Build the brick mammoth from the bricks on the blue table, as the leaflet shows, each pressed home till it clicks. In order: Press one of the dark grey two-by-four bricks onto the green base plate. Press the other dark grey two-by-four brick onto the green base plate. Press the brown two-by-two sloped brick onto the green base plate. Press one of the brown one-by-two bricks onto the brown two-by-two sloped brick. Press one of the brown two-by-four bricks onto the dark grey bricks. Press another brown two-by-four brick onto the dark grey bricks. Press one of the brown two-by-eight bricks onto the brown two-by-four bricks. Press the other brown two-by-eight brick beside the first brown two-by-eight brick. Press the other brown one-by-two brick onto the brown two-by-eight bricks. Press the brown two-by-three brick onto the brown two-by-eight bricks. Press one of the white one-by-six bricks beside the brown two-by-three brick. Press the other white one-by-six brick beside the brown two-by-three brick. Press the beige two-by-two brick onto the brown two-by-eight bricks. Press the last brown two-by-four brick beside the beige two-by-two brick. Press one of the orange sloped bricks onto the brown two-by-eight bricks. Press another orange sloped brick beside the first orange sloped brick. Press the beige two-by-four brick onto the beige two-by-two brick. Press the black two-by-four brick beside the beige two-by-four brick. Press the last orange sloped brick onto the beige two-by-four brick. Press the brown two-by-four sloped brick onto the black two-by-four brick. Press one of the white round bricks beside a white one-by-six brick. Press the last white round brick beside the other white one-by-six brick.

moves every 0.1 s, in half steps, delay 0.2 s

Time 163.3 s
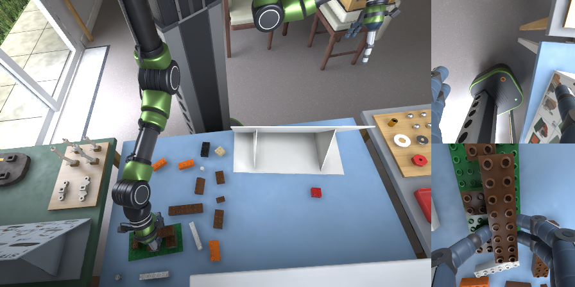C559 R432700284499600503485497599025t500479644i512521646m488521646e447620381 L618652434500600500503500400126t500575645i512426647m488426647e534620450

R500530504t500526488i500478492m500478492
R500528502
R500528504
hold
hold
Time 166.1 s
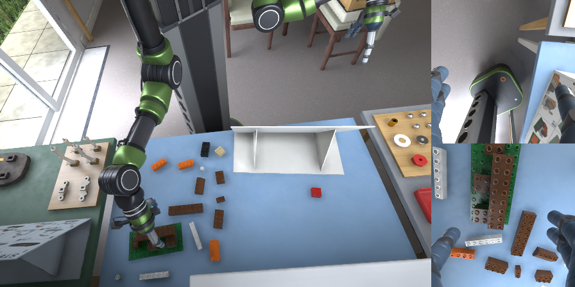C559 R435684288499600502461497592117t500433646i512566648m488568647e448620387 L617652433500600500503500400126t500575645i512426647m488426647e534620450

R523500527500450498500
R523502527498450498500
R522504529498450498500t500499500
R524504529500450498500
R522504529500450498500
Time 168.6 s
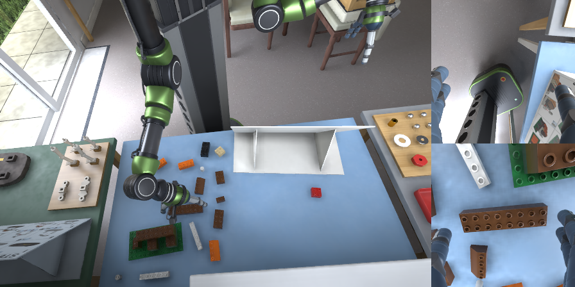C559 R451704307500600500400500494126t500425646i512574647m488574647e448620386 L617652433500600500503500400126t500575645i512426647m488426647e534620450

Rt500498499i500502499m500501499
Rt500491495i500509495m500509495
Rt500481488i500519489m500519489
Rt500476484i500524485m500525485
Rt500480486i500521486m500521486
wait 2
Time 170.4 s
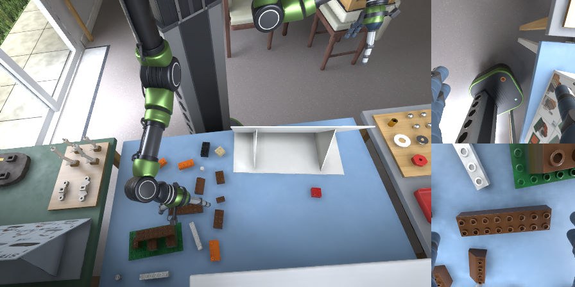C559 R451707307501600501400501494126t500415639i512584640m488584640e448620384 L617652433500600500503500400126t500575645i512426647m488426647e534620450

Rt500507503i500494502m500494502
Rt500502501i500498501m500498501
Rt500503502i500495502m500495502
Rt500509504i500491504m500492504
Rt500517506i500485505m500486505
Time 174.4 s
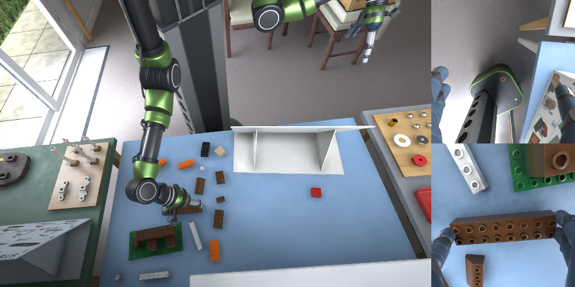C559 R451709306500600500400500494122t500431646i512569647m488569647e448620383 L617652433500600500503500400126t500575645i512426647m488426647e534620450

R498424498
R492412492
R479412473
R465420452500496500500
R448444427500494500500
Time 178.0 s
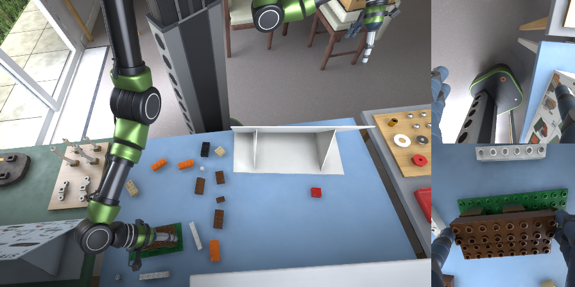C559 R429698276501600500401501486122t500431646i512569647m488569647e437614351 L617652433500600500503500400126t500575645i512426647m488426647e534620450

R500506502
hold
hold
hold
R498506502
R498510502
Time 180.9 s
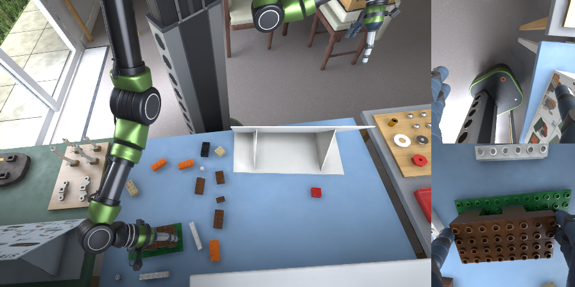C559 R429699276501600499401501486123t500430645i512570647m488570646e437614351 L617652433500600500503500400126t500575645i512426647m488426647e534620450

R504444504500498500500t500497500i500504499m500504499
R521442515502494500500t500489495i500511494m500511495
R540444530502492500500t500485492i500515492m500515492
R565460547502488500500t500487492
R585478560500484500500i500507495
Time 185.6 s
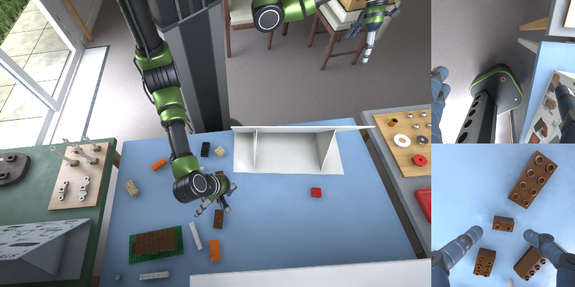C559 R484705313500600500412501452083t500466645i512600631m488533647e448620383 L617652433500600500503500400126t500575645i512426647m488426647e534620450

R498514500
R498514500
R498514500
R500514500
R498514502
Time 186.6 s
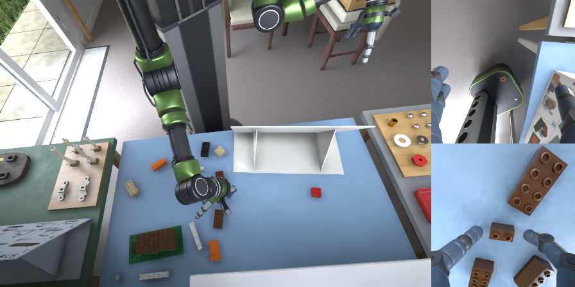C559 R484711312500600500412500452083t500466645i512600631m488533647e449620381 L617652433500600500503500400126t500575645i512426647m488426647e534620450

hold
R500500502
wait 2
Rt500513500m500488500
hold
Rt500511500m500488500
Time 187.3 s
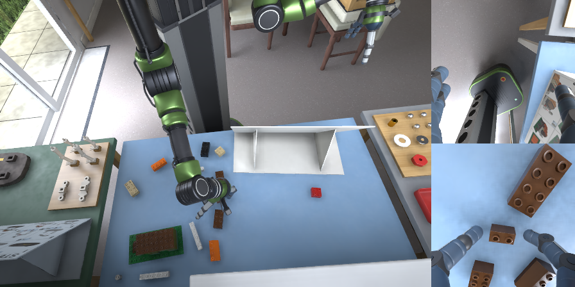C559 R484712313500600500412500452083t500466645i512600631m488533647e449620380 L617652433500600500503500400126t500575645i512426647m488426647e534620450

R498500500m500489499
Rt500503500m500488499
Rt500505499m500487498
Rt500507499m500486498
Rt500510498m500484496
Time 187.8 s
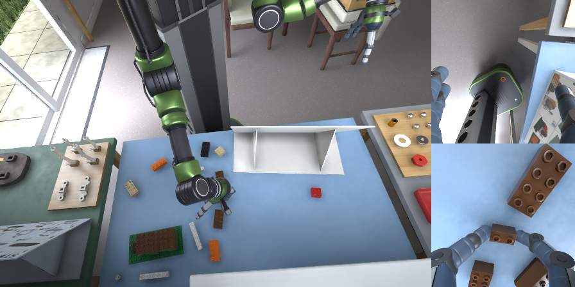C559 R484712313500600500412500452066t500477646i512600631m488521647e449620380 L617652433500600500503500400126t500575645i512426647m488426647e534620450

Rt500512497m500482494
Rt500514496m500481493
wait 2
R498488502
R498476500
R498462500
R498452500
R498442500
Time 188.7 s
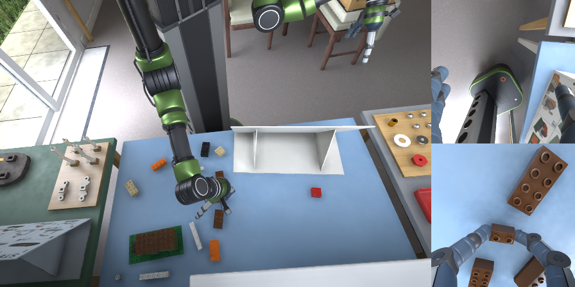C559 R484710312500600500412500452065t500478646i512600631m488519649e449620381 L617652433500600500503500400126t500575645i512426647m488426647e534620450

R498430500
R494414496500504500500
R484404493500510500500
R463414482500522500500
R440438471500534500500
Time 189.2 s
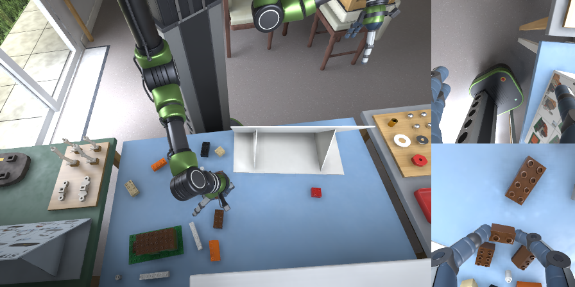C559 R483697312500600500412500453065t500478646i512600631m488519649e448620385 L617652433500600500503500400126t500575645i512426647m488426647e534620450

R424466466502544500500
R418484462502550500500
R416492462500550500500
R416496464500550502500
R416496468500550502500
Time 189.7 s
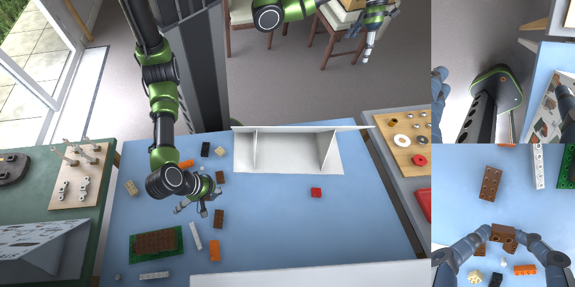C559 R472687306500600500403500477065t500478646i512600631m488519649e447620387 L617652433500600500503500400126t500575645i512426647m488426647e534620450

R418496468500552502500
R420496470498550500500
R420496468498550500500
R418494466498550502500
R418492464500550502500
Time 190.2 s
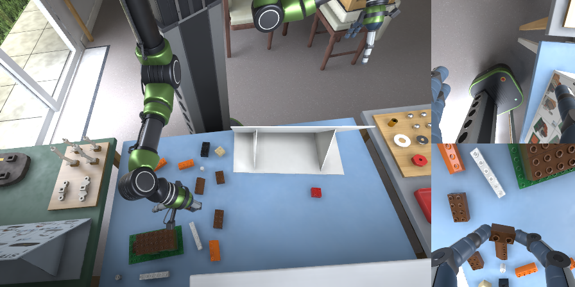C559 R457687300500600501400500508065t500478646i512600631m488519649e448620386 L617652433500600500503500400126t500575645i512426647m488426647e534620450

R418494464500552502500
R418496464500552502500
R416498466500550502500
R414496466498550500500
R414494464498550500500
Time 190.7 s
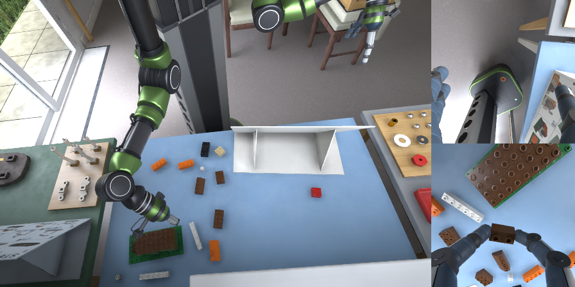C559 R440686292500600501410500544065t500478646i512600631m488519649e447620382 L617652433500600500503500400126t500575645i512426647m488426647e534620450

R416494464498550500500
R416492462500550502500
R418492462500550502500
R418496464500550502500
R420500470500548502500
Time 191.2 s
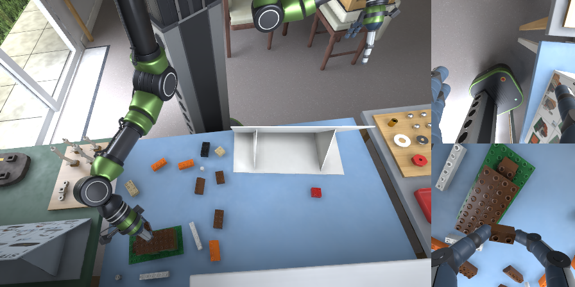C559 R423685284500600500430500572065t500478646i512600631m488519649e445620377 L617652433500600500503500400126t500575645i512426647m488426647e534620450

R429512476498540502500
R443524481498532502500
R461532486498522502500
R476534491500514500500
R488532495
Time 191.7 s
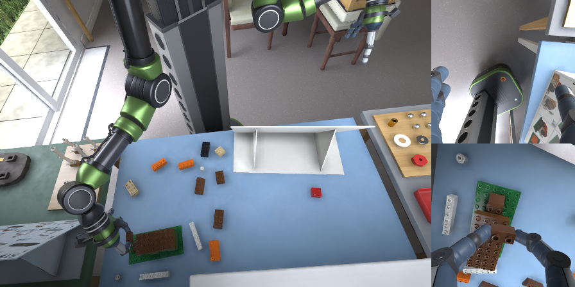C559 R410687279500600500453500588065t500478646i512600631m488519649e441619370 L617652433500600500503500400126t500575645i512426647m488426647e534620450

R494526498
R498518500
hold
hold
hold
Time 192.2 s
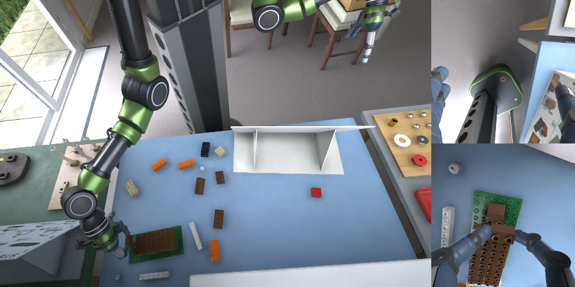C559 R407693277500600501457499590065t500478646i512600631m488519649e439619368 L617652433500600500503500400126t500575645i512426647m488426647e534620450

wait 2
R504500498502498502500
R506500494504498502500
R505500490
R503500488502498500500
R501500488
hold
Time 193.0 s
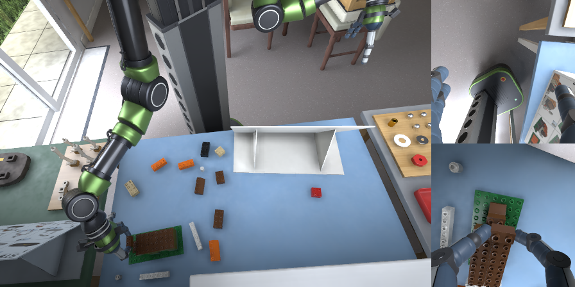C559 R408693277499600502457498590065t500478646i512600631m488519649e439618366 L617652433500600500503500400126t500575645i512426647m488426647e534620450

R500502496
R500504498
R500508500
R500512500
R502514502
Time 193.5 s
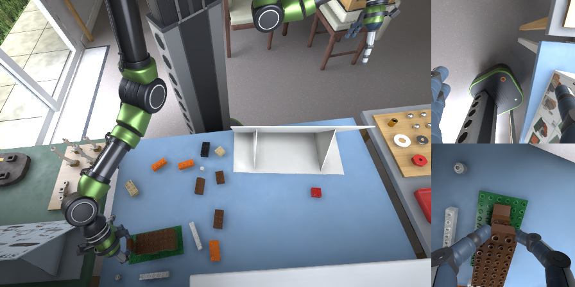C559 R408694275499600503456497590065t500478646i512600631m488519649e438618364 L617652433500600500503500400126t500575645i512426647m488426647e534620450

R502514502
R500514502
R500512502
R500510502
hold
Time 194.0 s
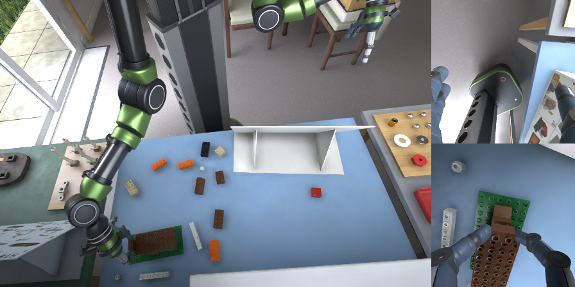C559 R409697274499600503456497590065t500478646i512600631m488519649e438618364 L617652433500600500503500400126t500575645i512426647m488426647e534620450

hold
R498500502
R498500502
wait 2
R502500502
R504502502498502498500
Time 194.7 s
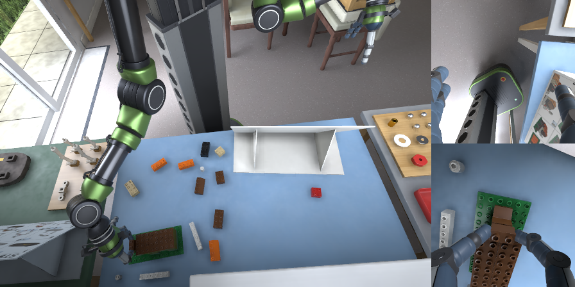C559 R409698274499600502456497590065t500478646i512600631m488519649e438617363 L617652433500600500503500400126t500575645i512426647m488426647e534620450

R504504502
R502504502
R500506502500500500500
R500506502
hold
hold
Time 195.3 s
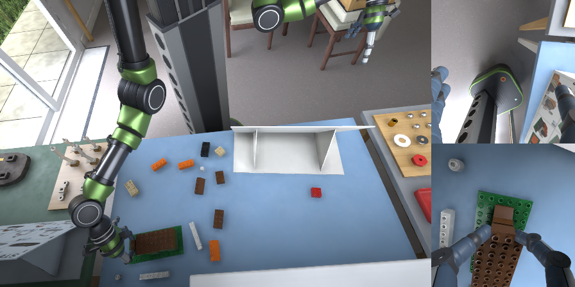C559 R409699274500600502457498590065t500478646i512600631m488519649e438618363 L617652433500600500503500400126t500575645i512426647m488426647e534620450

hold
R500504502
R498506502
R500508502
R500510502
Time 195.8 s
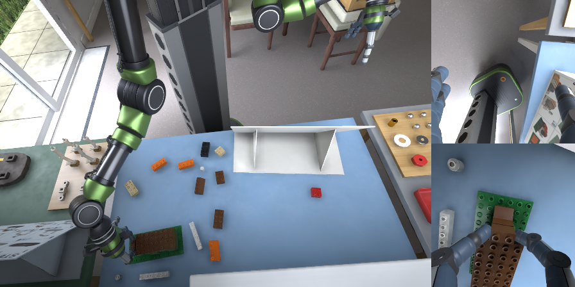C559 R409700274500600502456498590065t500478646i512600631m488519649e438617363 L617652433500600500503500400126t500575645i512426647m488426647e534620450

R500510502
R500512502
R500510502
R500512502
Rt500501499m500493497
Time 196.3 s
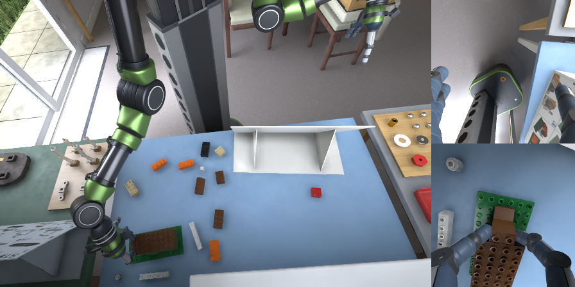C559 R409701274500600502456498590064t500478646i512600631m488520649e437617363 L617652433500600500503500400126t500575645i512426647m488426647e534620450

Rt500502499m500490496
Rt500503498m500486494
Rt500505498m500482493
R500504502t500508498m500482493
R500500502t500511498m500483494
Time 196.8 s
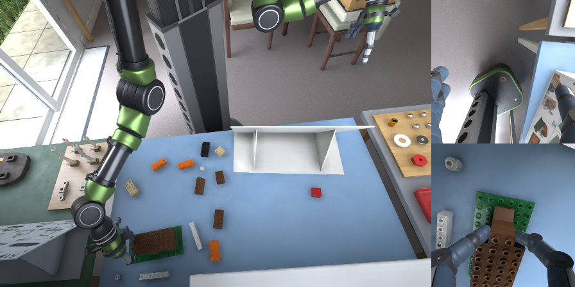C559 R409702274500600502456498590066t500477645i512600631m488519647e437617362 L617652433500600500503500400126t500575645i512426647m488426647e534620450

R500496502
R500494502
hold
hold
hold
hold
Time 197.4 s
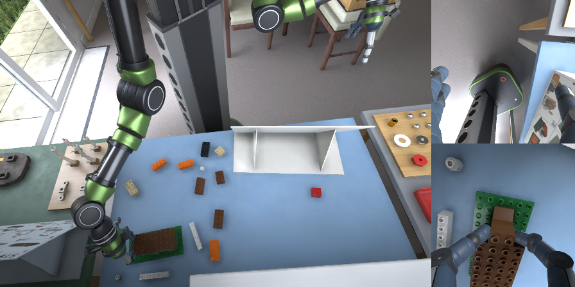C559 R409701274500600502456498590065t500477646i512600631m488519647e437617363 L617652433500600500503500400126t500575645i512426647m488426647e534620450

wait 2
Rt500491500m500513500
Rt500487499m500512499
Rt500484499
Rt500490499m500510499
Rt500498500m500503500
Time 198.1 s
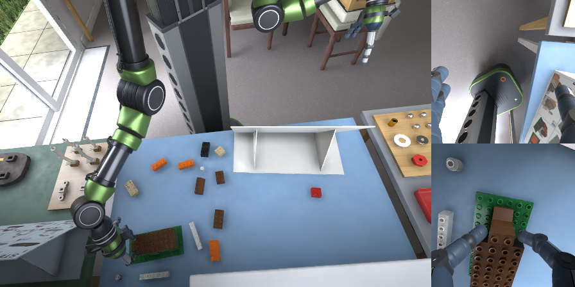C559 R409701274500600502456498590078t500469646i512600631m488527646e437617363 L617652433500600500503500400126t500575645i512426647m488426647e534620450

Rt500509501m500500501
Rt500516501
Rt500515501
hold
Rt500500499
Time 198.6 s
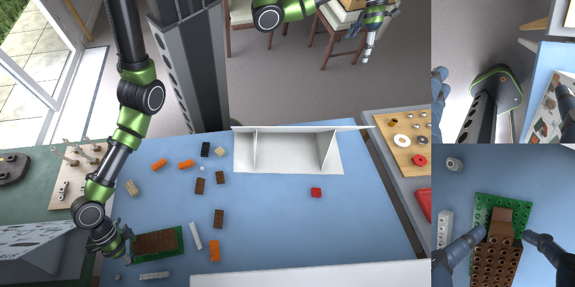C559 R409701274500600502456498590079t500470646i512600631m488531647e437617363 L617652433500600500503500400126t500575645i512426647m488426647e534620450

Rt500494499
Rt500493499
Rt500496500
Rt500497500
hold
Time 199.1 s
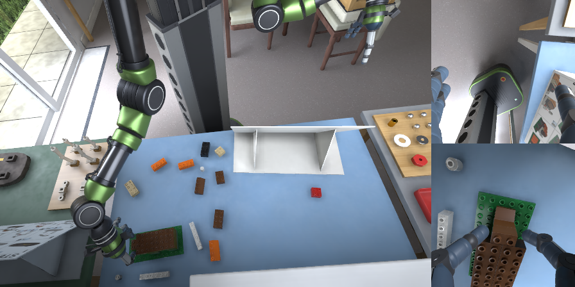C559 R409701274500600502456498590076t500473645i512600631m488531647e437617363 L617652433500600500503500400126t500575645i512426647m488426647e534620450

R498496502t500498501e500492498 L500498502e498494500
R498488502t500500501e500484498 L500488502e498484500
R498472502t500501501e500468498 L500472502e498468500
R500454502t500502500e500456500 L500454502e500456500
R500438502e502448502 L498440504e502448500
R500432502t500501499e502446504 L500434504e504444500
R500436502e502444502 L500436502e502444500
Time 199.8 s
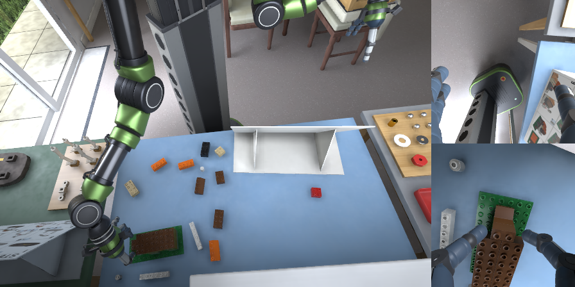C559 R409699274500600502456498590077t500471646i512600631m488531647e437614363 L617650433500600500503500400126t500575645i512426647m488426647e534617450

R500448502e500442498 L500450502e498444500
hold
L498486502
hold
hold
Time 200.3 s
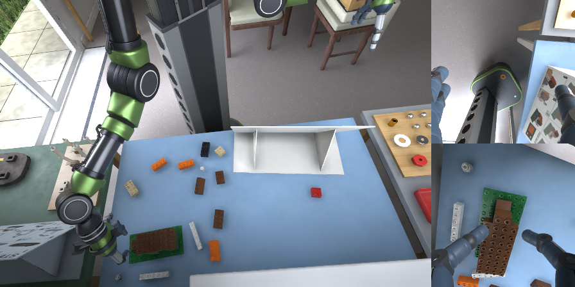C559 R409687274500600502456498590076t500473646i512600631m488531647e437603363 L617638433500600500503500400126t500575645i512426647m488426647e534606450

hold
hold
R515496511500492500500
R531498520500484500500
R550498533500474500500
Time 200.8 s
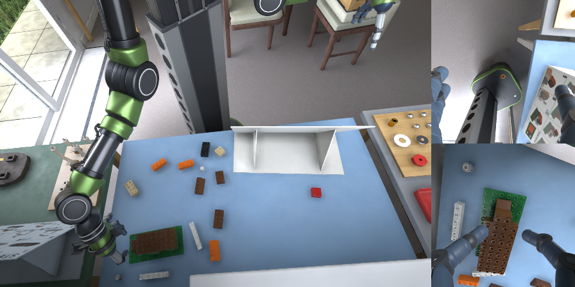C559 R409686274500600502456498590076t500473646i512600631m488531647e437602363 L617637433500600500503500400126t500575645i512426647m488426647e534605450

R564498541500468500500
R579498548500460500500
R589498551498456500500
R595500555498452498500
R597500559500452498500
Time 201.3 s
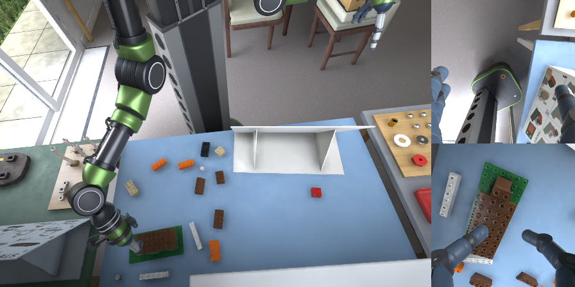C559 R420686281499600502440498580076t500473646i512600631m488531647e441604369 L617637433500600500503500400126t500575645i512426647m488426647e534605450

R599500559500450498500
R597498559500450498500
R597496557500450498500
R597496557500452498500
R599496559500452498500
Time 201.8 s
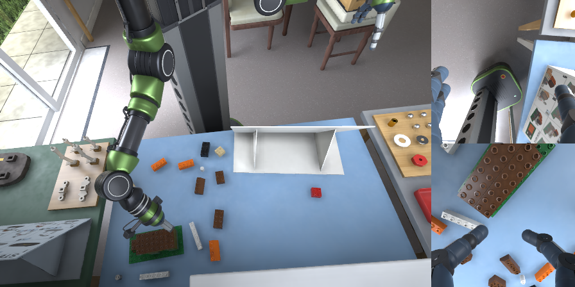C559 R440686292498600501417498555076t500473646i512600631m488531647e447605380 L617637433500600500503500400126t500575645i512426647m488426647e534605450

R599496561500452498500
R597500563500452498500
R594506571500452498500
R584518580500456498500
R573528590500462496500
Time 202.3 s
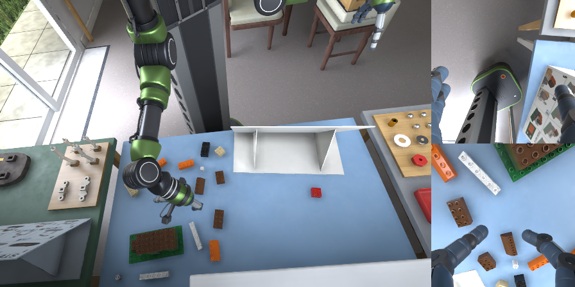C559 R459686303498600500403498525076t500473646i512600631m488531647e448605389 L617637433500600500503500400126t500575645i512426647m488426647e534605450

R565536597500468496500
R563538599500472498500
R559540597500474498500
R553540591500476498500
R544540580500480498500
